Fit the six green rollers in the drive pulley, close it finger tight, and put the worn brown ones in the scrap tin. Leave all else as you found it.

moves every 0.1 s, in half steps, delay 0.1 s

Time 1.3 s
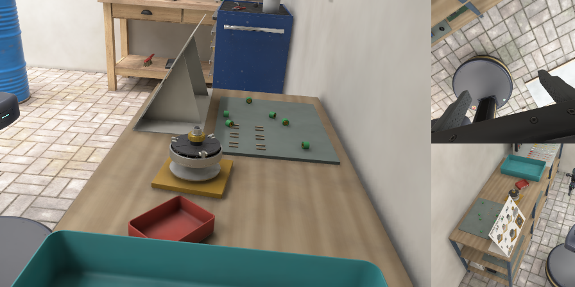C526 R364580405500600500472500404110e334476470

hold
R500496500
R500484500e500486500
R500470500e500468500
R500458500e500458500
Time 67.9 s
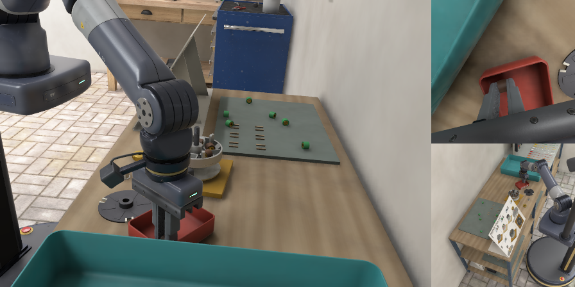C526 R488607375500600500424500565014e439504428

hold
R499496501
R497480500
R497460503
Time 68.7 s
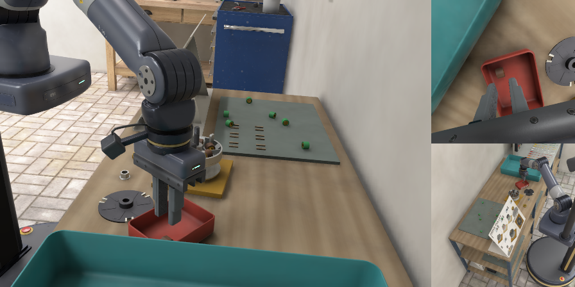C526 R488594378500600500425500566026e438494432

R519452593500502500500
R520466599500502500500
R520474601500502500500
R518478603500504500500
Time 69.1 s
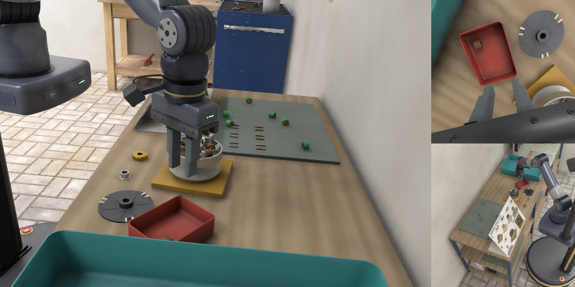C526 R493583397500600499426501567030e438480444

R521480606
R523484604501502501500
R524490603
R523496607501502499500
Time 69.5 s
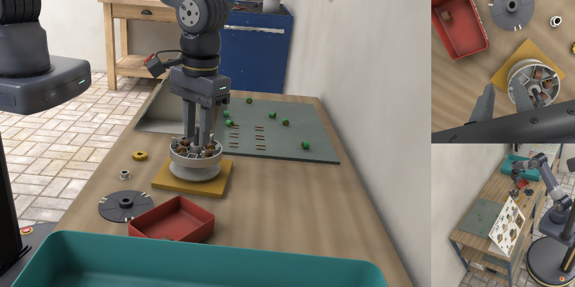C526 R497580417500600499427501568030e439472456

R521498606501504499500
R523498604
R524498605500502500500
R524502605500502500500
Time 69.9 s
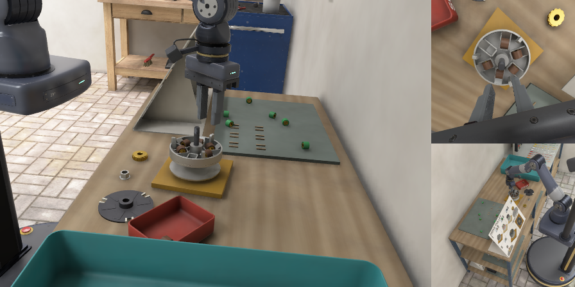C526 R503579442500600499428501570030e442468468

R521504606
R520506601501502499500
R520506601501504499500
R521508600
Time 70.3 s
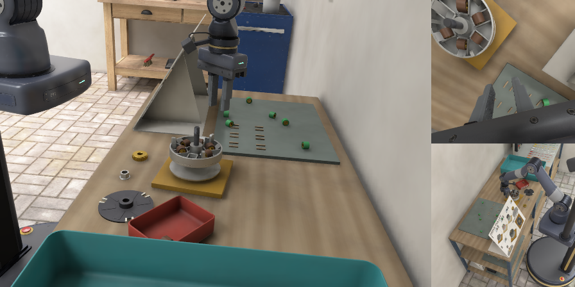C526 R508580462500600499429501571030e444467479

R522512601501502501500
R524516603501502501500
R521520600501502499500
R518524591501502499500
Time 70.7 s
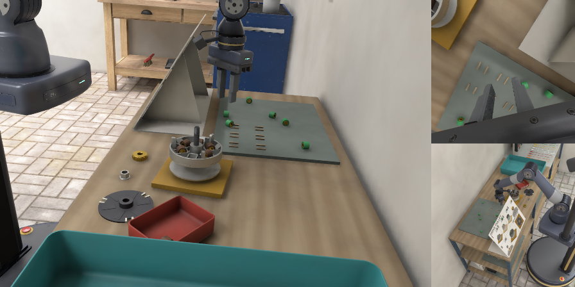C526 R514583487499600499431500572030e449470490

R512524569
R507522542500502500500
R502512518
hold
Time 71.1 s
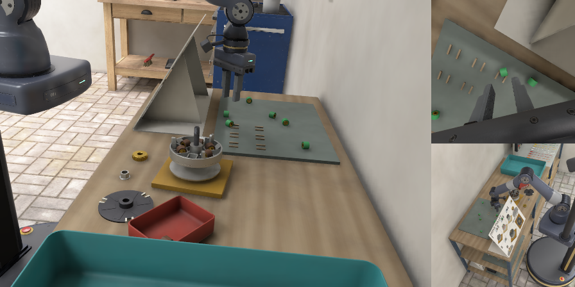C526 R517588503500600499432500573030e452475498

hold
hold
hold
hold
R497498497
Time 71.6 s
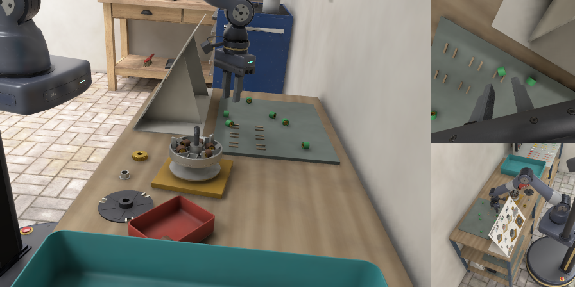C526 R517589504500600499432500573030e453476498

hold
R497498497
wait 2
R499512499
R499530499
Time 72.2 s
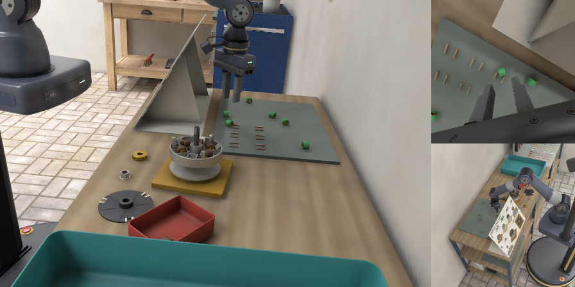C526 R517589503500600499432500573030e453475498

R501554499
R501568499
R500558497501498499500
R499538499
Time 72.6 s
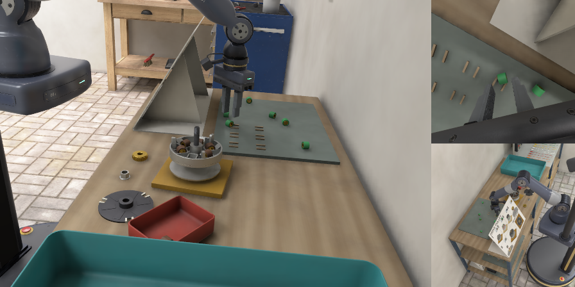C526 R517601503499600499432500573030e457482499

R499522499
R497514500
R499506499
hold
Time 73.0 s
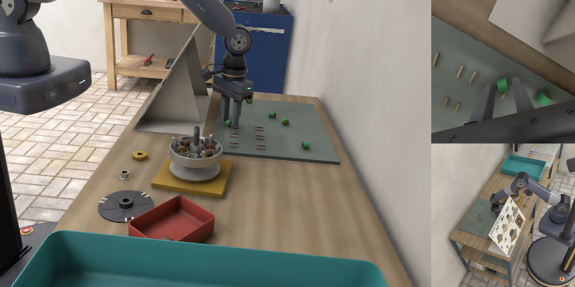C526 R518606503500600500432500573030e460486499

hold
R496498499500500500470
hold
hold
hold
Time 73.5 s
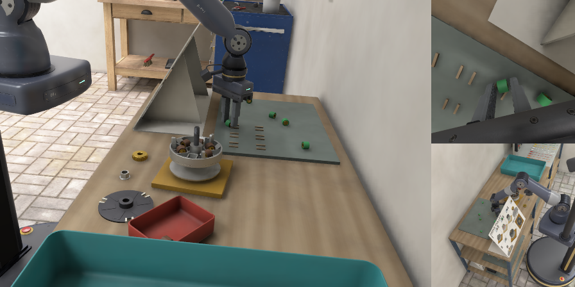C526 R517607503500600500432500573025e460486499

hold
hold
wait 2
R497480497
R495460490500498500500
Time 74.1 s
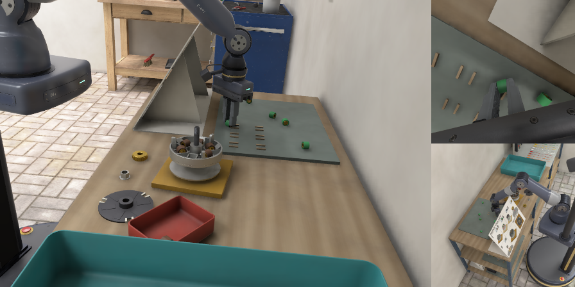C526 R517606503500600500432500573014e460486499

R488444464500492500500
R479438438500486500500
R472440419500482500500
R468448412500478500500
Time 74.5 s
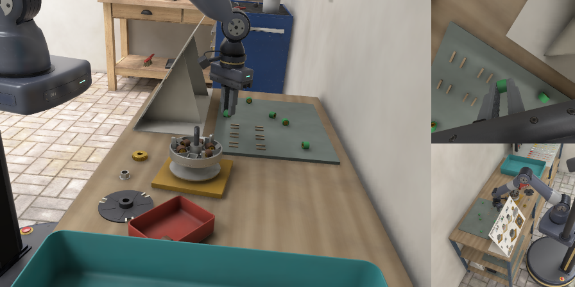C526 R515596496500600500428500569014e455478494

R468458409500478500500
R466460405499478501500
R468464403499476501500
R468466403500476500500
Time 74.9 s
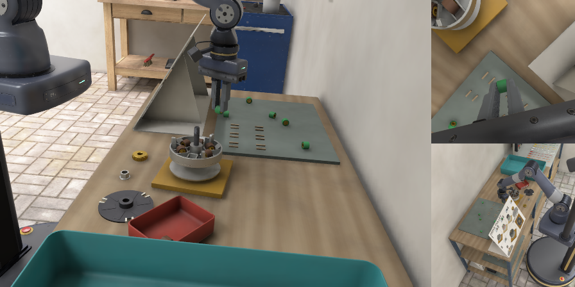C526 R509586476500600500417500556014e448470484

R466470402500476500500
R466472399500476500500
R468472400499476501500
R468476403497476500500
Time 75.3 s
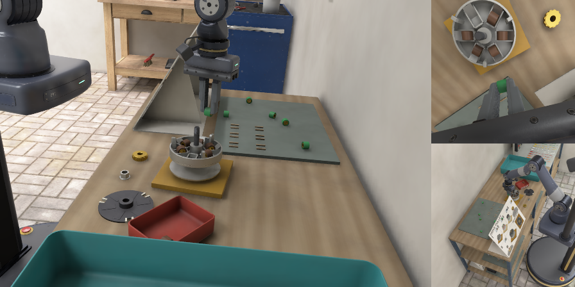C526 R501579452500600500408500538014e441466474

R469480405499478499500
R471486409500478500500
R477496426500482500500
R485504452500490500500
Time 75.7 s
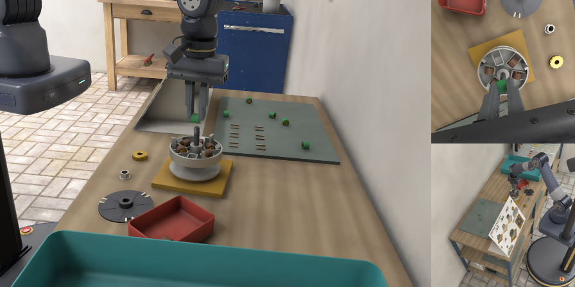C526 R495576432500600500402500522014e436465464

R491502478499496501500
hold
hold
R499500501
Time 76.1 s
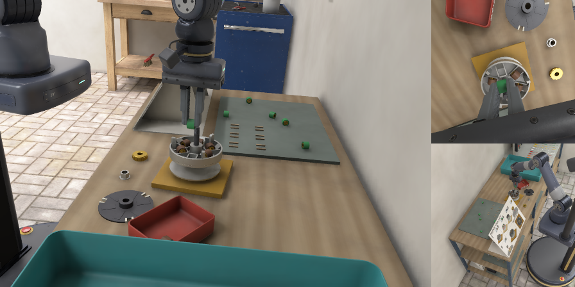C526 R494576428500600500402500519014e436466461

hold
hold
R499500501
hold
hold
R499498501
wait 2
R500518500
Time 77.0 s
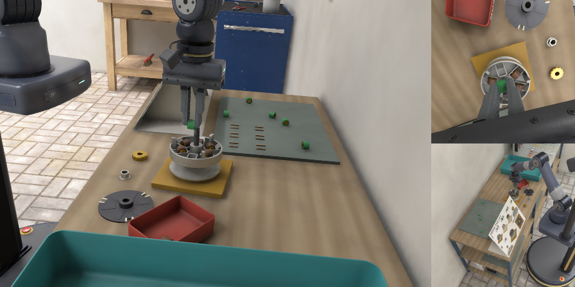C526 R494577428500600500402500519014e436466461

R500538500
R499554499
R499558499
R499548499
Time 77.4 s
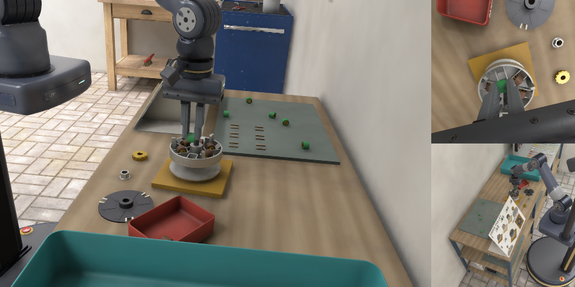C526 R494586428500600500402500519014e439470459

R499530499
R497516500
R499510499
R501504499
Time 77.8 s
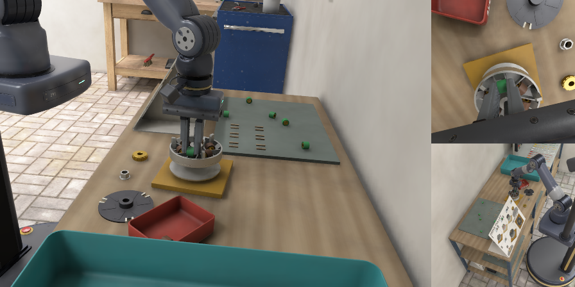C526 R494592428500600500402500519014e442474457

R504504498
R506504500
R506504500
R500504500
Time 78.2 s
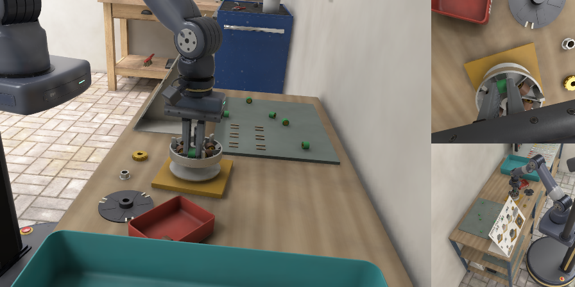C526 R495593427499600500402499519014e443475457

R497504500
R497504500
R497504500
hold
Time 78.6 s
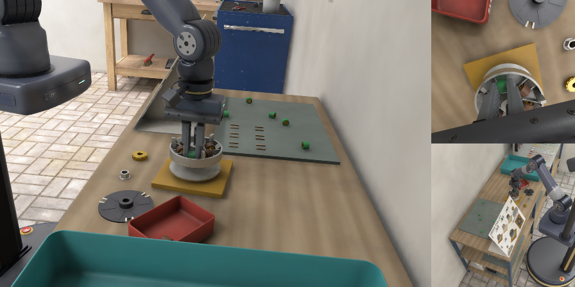C526 R495594427500600500402500519014e443475457

hold
hold
R497498500500500500515
R497498500500500500505
hold
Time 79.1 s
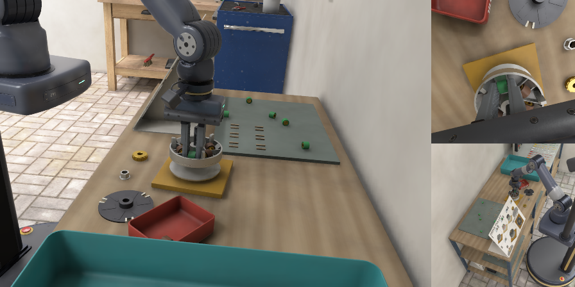C526 R495594427500600500402500519020e443475457

hold
R499490501
R499470501
R500454500500494497500
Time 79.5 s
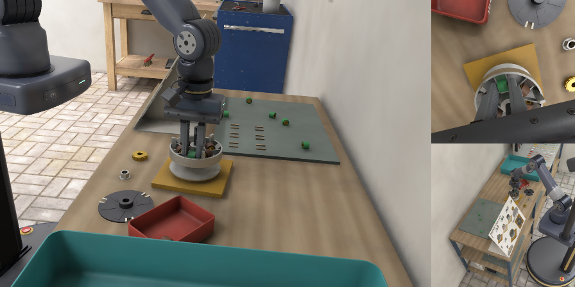C526 R495593427500600500402500519019e443475457

R503448500500484497500
R507456504500466500500
R514470508499442501500
R517488511500428500500
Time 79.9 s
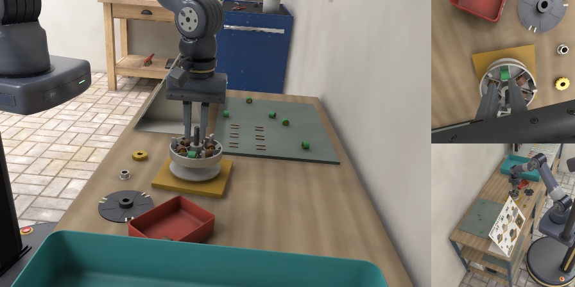C526 R496584428501600500400501506019e440470459

R520498511500422500500
R519508509500422500500
R519516509500422500500
R516524507500436500500
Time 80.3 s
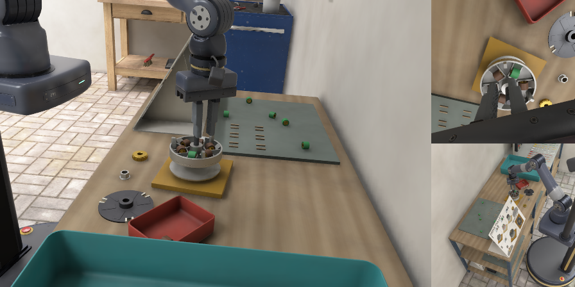C526 R501584430501600500417501445019e442471461

R509536505500458500500
R503534503500478500500
R499524499
R498514496
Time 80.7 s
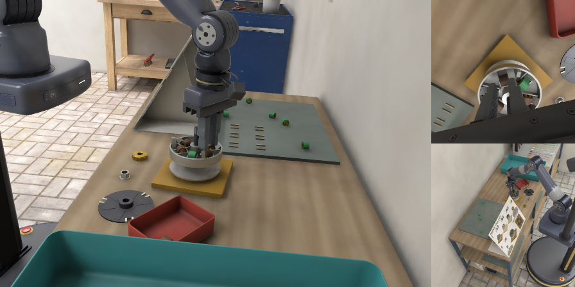C526 R503590431500600500435500424019e445476460

R498512496
R499512499
R497510500
R497508500500500500481
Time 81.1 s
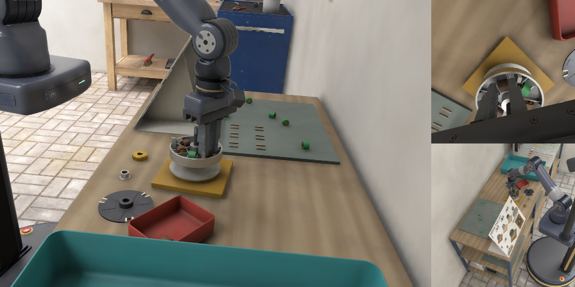C526 R503593430500600500435500424019e447478459

hold
hold
hold
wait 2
R497476500
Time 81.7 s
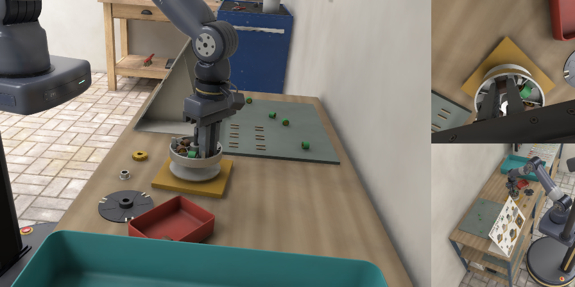C526 R503594430500600500435500424014e447479459

R499452499
R497428497
R493422490
R481438459
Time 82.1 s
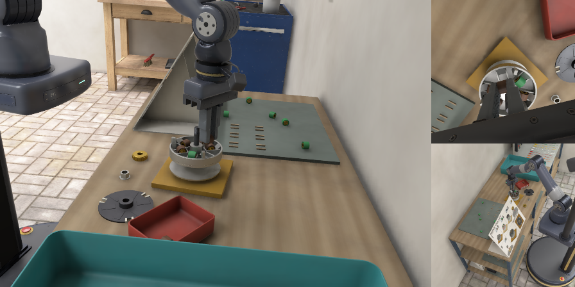C526 R503583430500600500435500424014e444474460

R467468427
R458494405
R454510401
R452524399
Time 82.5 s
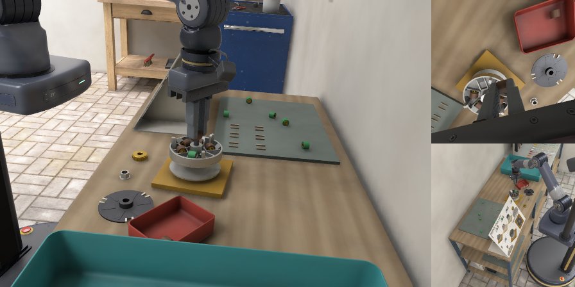C526 R496578414500600501435501424014e438472455

R452532402
R457538406
R458544408499502499500
R464556419
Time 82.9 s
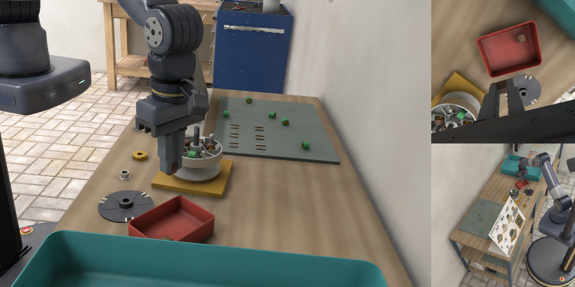C526 R486585392500600501434501424014e435478442

R470564436
R482572467
R493572490
R499554501
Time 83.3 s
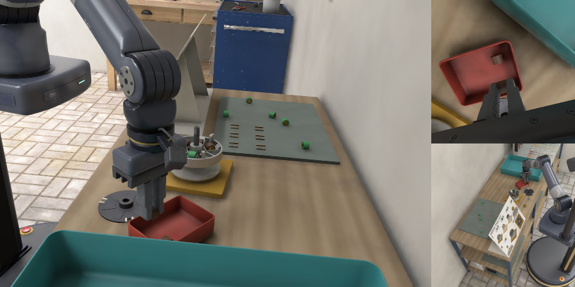C526 R481600381501600501434501425014e435490432

R499532501
R499512501
hold
R499498501
